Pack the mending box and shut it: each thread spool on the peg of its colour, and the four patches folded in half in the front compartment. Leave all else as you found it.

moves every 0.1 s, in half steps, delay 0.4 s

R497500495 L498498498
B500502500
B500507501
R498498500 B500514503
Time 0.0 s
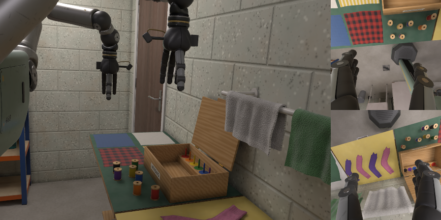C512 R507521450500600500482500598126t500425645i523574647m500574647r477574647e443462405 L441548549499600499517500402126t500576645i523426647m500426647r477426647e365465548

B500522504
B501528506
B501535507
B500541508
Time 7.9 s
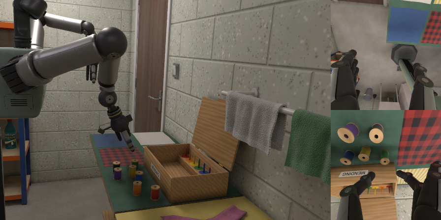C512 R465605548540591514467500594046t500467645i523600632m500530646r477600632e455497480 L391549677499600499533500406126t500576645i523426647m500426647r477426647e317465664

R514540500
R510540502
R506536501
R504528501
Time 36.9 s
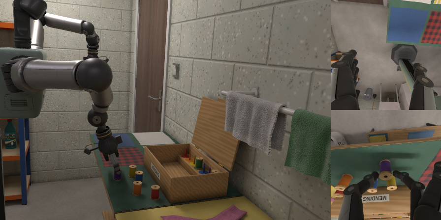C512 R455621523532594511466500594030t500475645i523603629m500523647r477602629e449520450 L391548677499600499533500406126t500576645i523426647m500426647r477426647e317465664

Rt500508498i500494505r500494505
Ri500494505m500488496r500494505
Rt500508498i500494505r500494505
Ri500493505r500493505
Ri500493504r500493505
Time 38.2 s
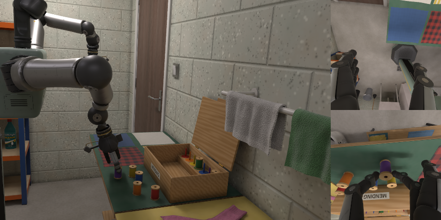C512 R456617523532594511466500594027t500477645i523583643m500521646r477587641e448516450 L391548677499600499533500406126t500576645i523426647m500426647r477426647e317465664

R560454494e481484479
R568460493e485486483
R572464494e490490488
R572470494e495492495
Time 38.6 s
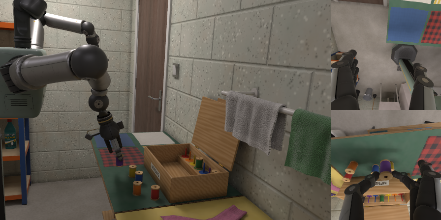C512 R459603523533594511467500594027t500477645i523578645m500521646r477586642e444510446 L391548677499600499533500406126t500576645i523426647m500426647r477426647e317465664

R572476492e500494502
R574482492e504498503
R578488493e509500510
R576496495e512500514
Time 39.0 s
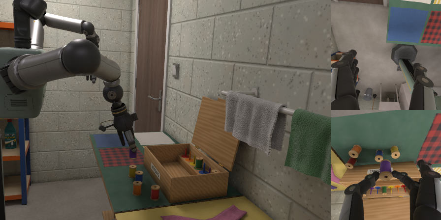C512 R474595521532594511467500594027t500477645i523578645m500521646r477587641e442507443 L391548677499600499533500406126t500576645i523426647m500426647r477426647e317465664

R576502495e515504519
R576504493e516502523
R578506493e518502525
R576506493e519502530
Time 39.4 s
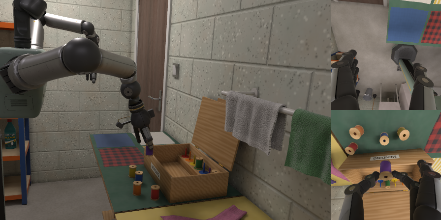C512 R491592520532594511467500594027t500477645i523578645m500521646r477587641e443507446 L391548677499600499533500406126t500576645i523426647m500426647r477426647e317465664

R576506493
R578506495
R578504495
R576506495
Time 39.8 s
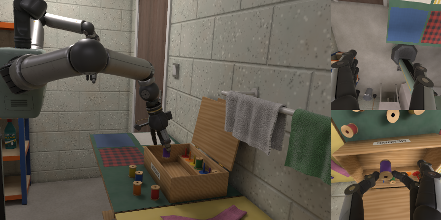C512 R508593518532594511467500594027t500477645i523578645m500521646r477587641e447507451 L391548677499600499533500406126t500576645i523426647m500426647r477426647e317465664

R576506493
R576506493
R572504494e522506559
R560504496
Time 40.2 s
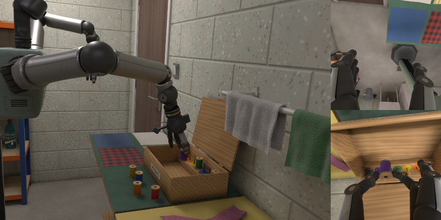C512 R526595517532594511467500594027t500477645i523578645m500521646r477587641e452509460 L391548677499600499533500406126t500576645i523426647m500426647r477426647e317465664

R545502496
R531502497
R516500499
hold
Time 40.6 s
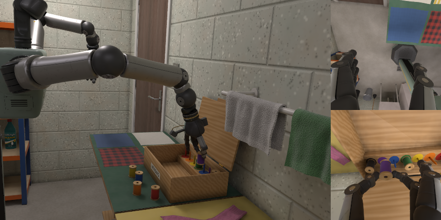C512 R542597516532594511467500594027t500477645i523578645m500521646r477587641e457511471 L392548677499600499533500406126t500576645i523426647m500426647r477426647e317465664

R498496498
hold
hold
R498500500
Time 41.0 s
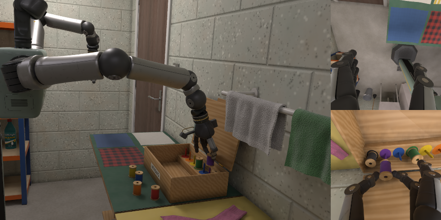C512 R548597516532594511467500594027t500477645i523578645m500521646r477587641e458512476 L391548677499600499533500406126t500576645i523426647m500426647r477426647e316465664

R498504500
R498506500
R498508500
R498510500
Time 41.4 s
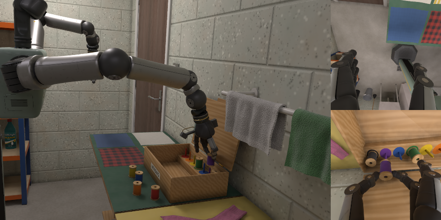C512 R548597516533594511467500594027t500477645i523578645m500521646r477587641e458512476 L391548677499600499533500406126t500576645i523426647m500426647r477426647e316465664

R498510500
R498510500502500500500
R498510500
R496510497
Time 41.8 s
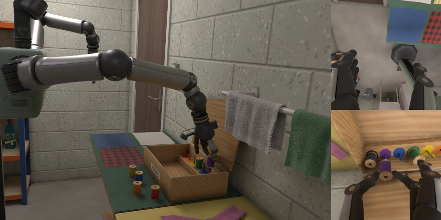C512 R549599516533594511467500594027t500477645i523578645m500521646r477587641e459513476 L391548677499600499533500406126t500576645i523426647m500426647r477426647e317465664

R496508499
R498510500
R498510500
R498510500
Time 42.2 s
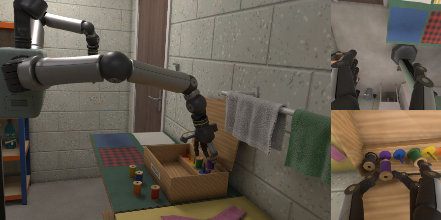C512 R549602516532594512467499594027t500477645i523578645m500521646r477587641e459515476 L391548677499600499533500406126t500576645i523426647m500426647r477426647e316465664

R498506500
R496504499
R496502499
hold
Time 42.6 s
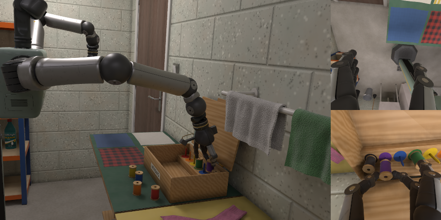C512 R549605516532594512467499594027t500477645i523578645m500521646r477587641e459516476 L391548677499600499533500406126t500576645i523426647m500426647r477426647e316465664

hold
Rt500507498m500492498
Rt500502499m500497499r500501500
Rt500499500m500501500
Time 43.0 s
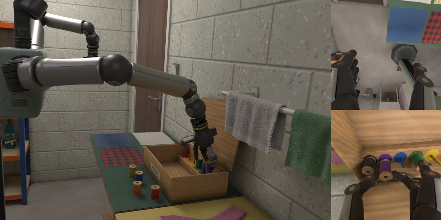C512 R548606516533594512467499594027t500477645i523578645m500521646r477587641e459517476 L391548677499600499533500406126t500576645i523426647m500426647r477426647e316465664

hold
Rt500499500
Rt500499500m500501500
Rt500497500m500503500
R498498498t500493500i500508496m500506500r500504497
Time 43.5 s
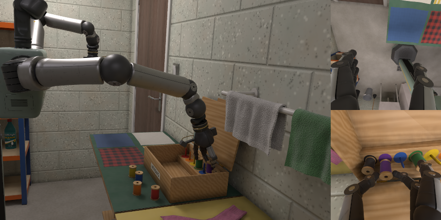C512 R548606516532594512467499594030t500475645i523578645m500523646r477588641e459517476 L391548677499600499533500406126t500576645i523426647m500426647r477426647e316465664

Rt500494500i500514492m500506500r500509493
Ri500515491r500511492
Ri500513491r500510492
Ri500512491r500507495
hold
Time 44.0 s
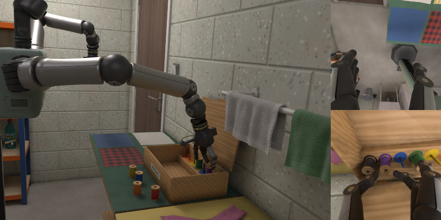C512 R549606516533594512467499594038t500471645i523582643m500527646r477589639e459517476 L391548677499600499533500406126t500576645i523426647m500426647r477426647e317465664

hold
R494492499i500503498r500501499
R492484497r500501499
R489474496498500500500
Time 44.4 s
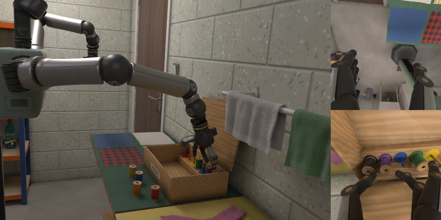C512 R549606516532594512467499594043t500469645i523599632m500530646r477601631e459517476 L391548677499600499533500406126t500576645i523426647m500426647r477426647e317465664

R483468495
R468466499
R455468500i500502498
R438478506
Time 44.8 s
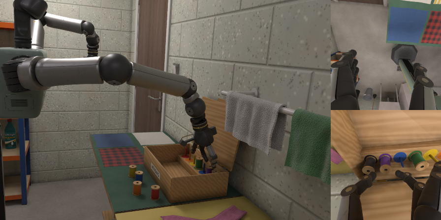C512 R548604515533594512467500594043t500468645i523602630m500530646r477602630e459515474 L391548677499600499533500406126t500576645i523426647m500426647r477426647e316465664

R429490512e484484463
R426498516
R422500517
R422498515
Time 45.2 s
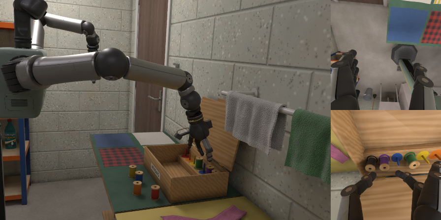C512 R540597516533594511467500594043t500468645i523601631m500530646r477602629e455511466 L391548677499600499533500406126t500576645i523426647m500426647r477426647e317465664

R425498513
R424498515
R424498515e490492486
R424498515
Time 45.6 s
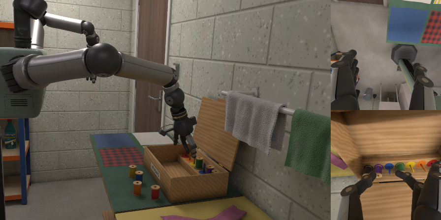C512 R524597519533594511467500594043t500468645i523601631m500530646r477602629e451509458 L391548677499600499533500406126t500576645i523426647m500426647r477426647e317465664

R422498515
R424500515
R424500515
R422500515
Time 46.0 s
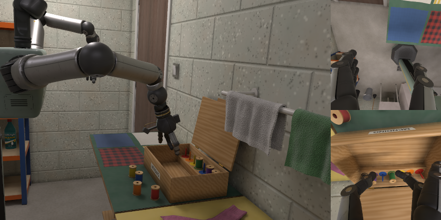C512 R508597523533594511467500594043t500468645i523601631m500530646r477602629e448508453 L391548677499600499533500406126t500576645i523426647m500426647r477426647e317465664

R424498515e499488504
R424498515
R426502516
R431520512
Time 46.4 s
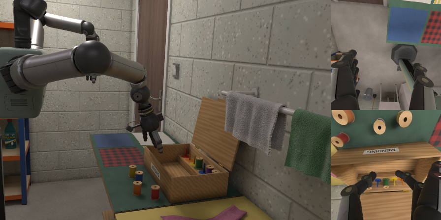C512 R492596527533594511467500594043t500468645i523601631m500530646r477602629e447508451 L391548677499600499533500406126t500576645i523426647m500426647r477426647e317465664

R445538511
R466558506
R485570504
R496568499e514532515
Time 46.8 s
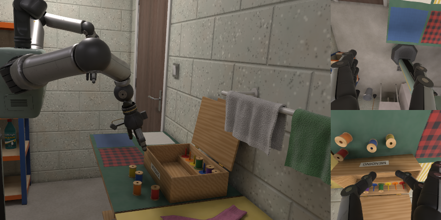C512 R476597530533594511467500594043t500468645i523601631m500530646r477602629e448507454 L391548677499600499533500406126t500576645i523426647m500426647r477426647e317465664

R500560498
R500548498
R498538498
R498526498
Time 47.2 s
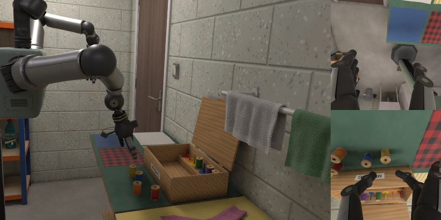C512 R470610532532594511467500594044t500468645i523601631m500530646r477602629e452513458 L391548677499600499533500406126t500576645i523426647m500426647r477426647e317465664

R498516500
R500508500
hold
hold
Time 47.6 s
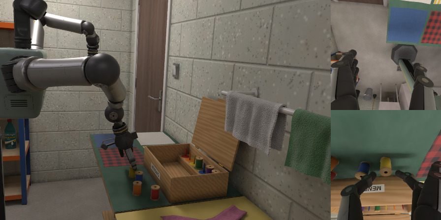C512 R470620532532594511467500594044t500468645i523601631m500530646r477602629e453518459 L391548677499600499533500406126t500576645i523426647m500426647r477426647e317465664

hold
Rt500503500i500502498m500497500
Rt500505500m500495500
hold
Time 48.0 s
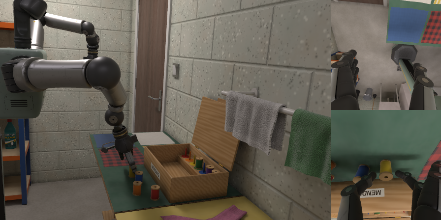C512 R470622532532594511467500594044t500468645i523601631m500530646r477602629e453519459 L391548677499600499533500406126t500576645i523426647m500426647r477426647e317465664

Rt500505500i500502498m500495500
Rt500505500m500496500
Rt500505500m500496500
Rt500505500m500496500
Rt500501500m500499500
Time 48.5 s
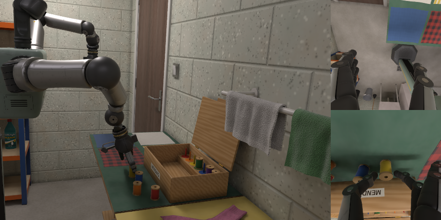C512 R470622532532594511467500594034t500473645i523600631m500525646r477602629e453519459 L391548677499600499533500406126t500576645i523426647m500426647r477426647e317465664

Rt500503499i500501499m500494498r500498502
Rt500506498i500498501m500489496r500494505
Rt500508497i500495504m500487495
Ri500494505m500488496r500494505
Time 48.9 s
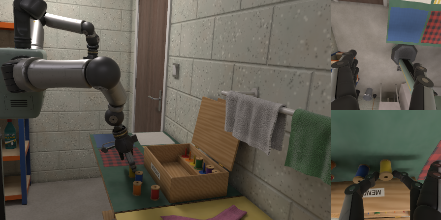C512 R470622532532594511467500594029t500476645i523600632m500523647r477602629e453519459 L391548677499600499533500406126t500576645i523426647m500426647r477426647e317465664

Rt500508498i500495503m500488497r500494505
Ri500497502r500493505
Ri500498502r500493505
Ri500494503m500487496
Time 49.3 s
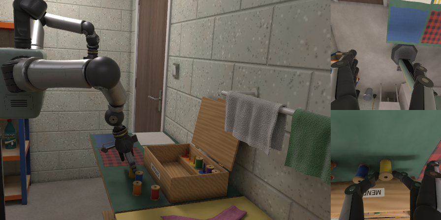C512 R470622532532594511467500594026t500477644i523593637m500521646r477597634e453519459 L391548677499600499533500406126t500576645i523426647m500426647r477426647e317465664

Ri500497502r500495503
R498494500
R498484498
R496472497i500504497r500497502
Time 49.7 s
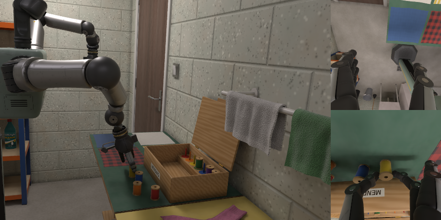C512 R470622532532594511467500594026t500477645i523589640m500521646r477589640e453519459 L391548677499600499533500406126t500576645i523426647m500426647r477426647e317465664

R496458497
R496444499e493466495
R498432498e489460492
R498424500r500501499e487456492
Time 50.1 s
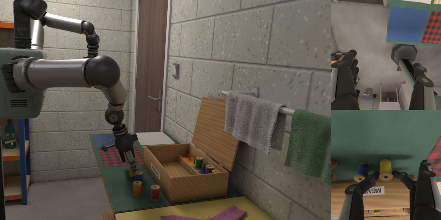C512 R470619532532594511467500594026t500477645i523585643m500521646r477585642e453517458 L391548677499600499533500406126t500576645i523426647m500426647r477426647e317465664

R498424500e486458489
R506426501e487464494
R522434504r500498501e489468494
R541452509
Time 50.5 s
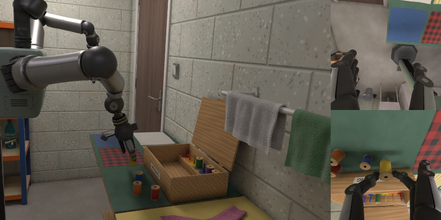C512 R470605532532594511467500594026t500477645i523584643m500521646r477584643e450509456 L391548677499600499533500406126t500576645i523426647m500426647r477426647e317465664

R560476516
R570496518
R572506518
R572508518
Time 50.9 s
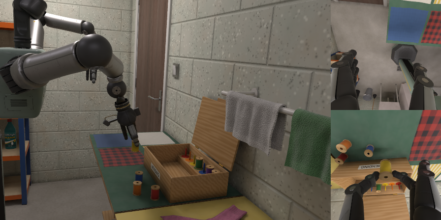C512 R475592533532594511467500594026t500477645i523584643m500521646r477583643e448503455 L391548677499600499533500406126t500576645i523426647m500426647r477426647e317465664

R572506520e517502533
R568506518e515502533
R570506518e516506537
R572508518e518512540
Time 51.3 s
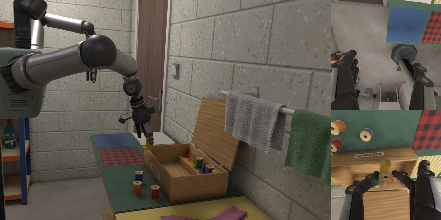C512 R491592537532594511467500594026t500477645i523583643m500521646r477582643e451504461 L392548677499600499533500406126t500576645i523426647m500426647r477426647e317465664

R572508518e517508543
R570508518e516508547
R570506518e514510547
R570506518e515514553
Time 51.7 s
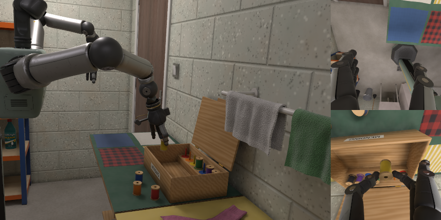C512 R506594541532594511467500594026t500477645i523583643m500521646r477582643e455505469 L391548677499600499533500406126t500576645i523426647m500426647r477426647e317465664

R570508518e515516557
R564508517e513518557
R555506513e509516552
R541502509
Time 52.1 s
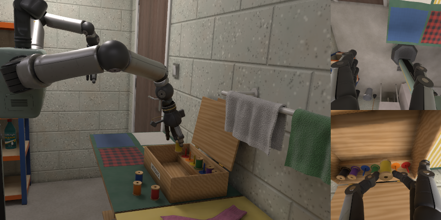C512 R522596545532594511467500594026t500477645i523583643m500521646r477582643e458507479 L391548677499600499533500406126t500576645i523426647m500426647r477426647e317465664

R529500507
R516500503
hold
hold
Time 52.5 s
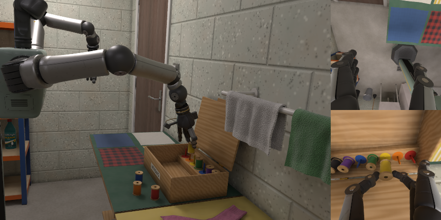C512 R535598549532594511467500594026t500477645i523583643m500521646r477582643e460510490 L391549677499600499533500406126t500576645i523426647m500426647r477426647e316465664

R498498498
hold
R498500498
R498504498
R498508498
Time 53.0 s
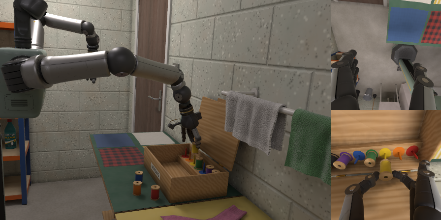C512 R537598549532594511467500594026t500477645i523583643m500521646r477582643e460511492 L391548677499600499533500406126t500576645i523426647m500426647r477426647e316465664

R498508498
R498510498
R498510498
R496510497
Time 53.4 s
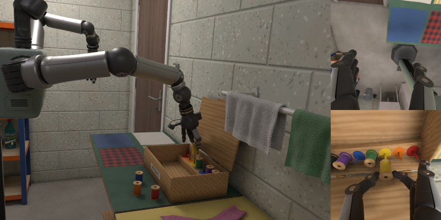C512 R537599549532594511467500594026t500477645i523583643m500521646r477582643e461511492 L391548677499600499533500406126t500576645i523426647m500426647r477426647e316465664

R496508497
R498510498
R498510500
R498510500
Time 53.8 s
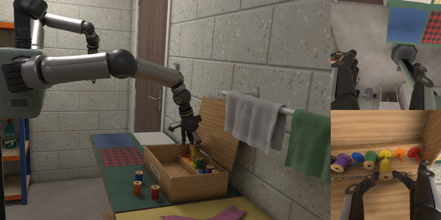C512 R537602549533594511467500594026t500477645i523583643m500521646r477582643e461513492 L391548677499600499533500406126t500576645i523426647m500426647r477426647e316465664

R498508498
R498508498
hold
R498500498
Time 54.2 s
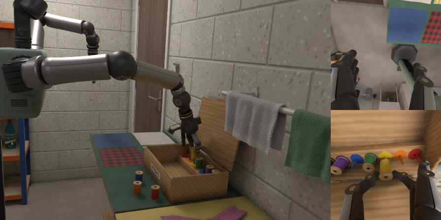C512 R537604549532594511467500594026t500477645i523583643m500521646r477582643e461514492 L391548677499600499533500406126t500576645i523426647m500426647r477426647e316465664

R498498498
hold
hold
hold
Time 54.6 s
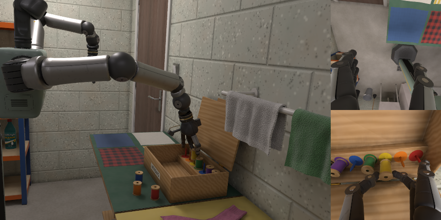C512 R537606549533594511467500594026t500477645i523583643m500521646r477582643e461515492 L391548677499600499533500406126t500576645i523426647m500426647r477426647e316465664

hold
hold
R499498496
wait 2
Rt500507498i500505497m500489497r500499500
Rt500503499i500502499m500496499
Rt500499500i500499500m500501500r500501500
Ri500499501r500501500
Rt500499500
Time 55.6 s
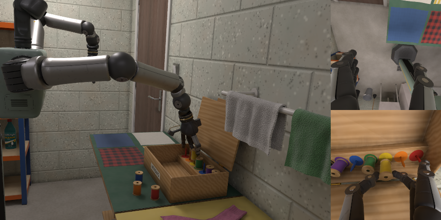C512 R537605549533594511467500594026t500477645i523584643m500521646r477582644e461515492 L391548677499600499533500406126t500576645i523426647m500426647r477426647e316465664

Rt500499500m500500499
Rt500497500i500503499m500502500r500503498
Rt500493500i500507496m500506500r500507495
Rt500493500i500511492m500507500r500511493
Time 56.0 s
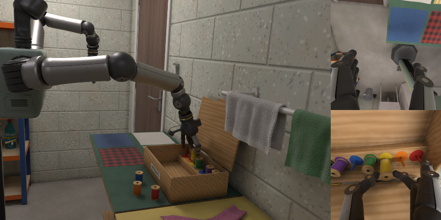C512 R537605549533594511467500594030t500476645i523584643m500523647r477583643e461515492 L391548677499600499533500406126t500576645i523426647m500426647r477426647e316465664

Ri500509494m500505500r500513491
Ri500508494r500512491
Rt500499500i500508493r500509493
Ri500507494r500506495
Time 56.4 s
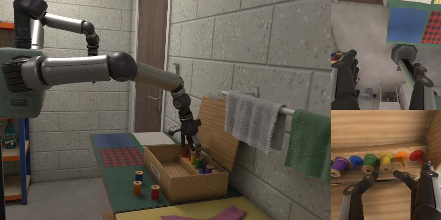C512 R537605549533594511467500594039t500471645i523590640m500528646r477589640e461515492 L391548677499600499533500406126t500576645i523426647m500426647r477426647e316465664

hold
hold
R494492497
R492486497i500501499
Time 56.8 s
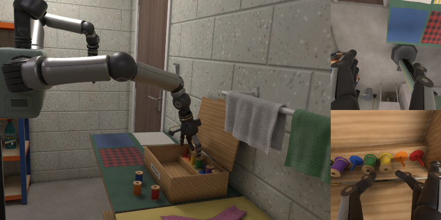C512 R537605549533594511467500594044t500468645i523600632m500530646r477601630e461515492 L391548677499600499533500406126t500576645i523426647m500426647r477426647e316465664

R489474494502500500500
R481468493
R470466485
R457468476
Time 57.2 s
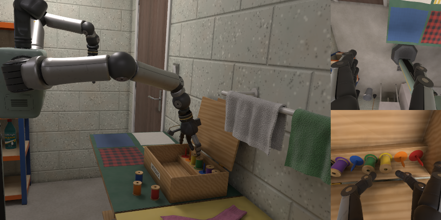C512 R537604549533594511467500594044t500468645i523602630m500530646r477602629e461514491 L391548677499600499533500406126t500576645i523426647m500426647r477426647e316465664

R443480468e489478447
R433492462e486484441
R430498460e484492438
R430500460e482496438
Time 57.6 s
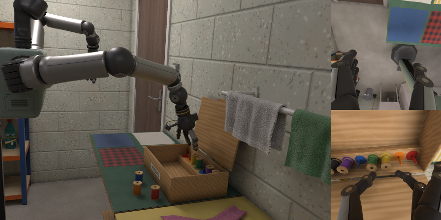C512 R531598546532594512467500594044t500468645i523603629m500530646r477602629e459510484 L391549677499600499533499406126t500576645i523426647m500426647r477426647e316465664

R430498460
R430500458
R430498458
R430498460
